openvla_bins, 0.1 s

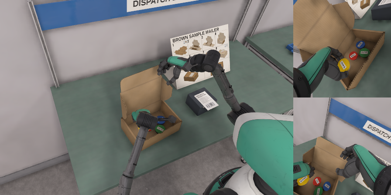R 77 -85 948, -41 61 68, -58 -75 33, 42, tips 15 18 124, 21 75 125, 4 75 125, -13 76 122, -28 78 109. L -11 132 1016, -7 66 75, 12 75 -65, 46, tips 15 -17 124, 21 -78 125, 4 -78 125, -13 -72 122, -28 -74 110. Base. Camera 1834, 7 -67 -74

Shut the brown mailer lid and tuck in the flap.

123 121 127 127 126 131 112 128 128 128 128 128 128 128 128 128 128 128 128 128 128 128 128 125 133 128 128 128 81 128 128 128 128 128 128 128 128 128 128 128 128 128 128 128 128 128 128
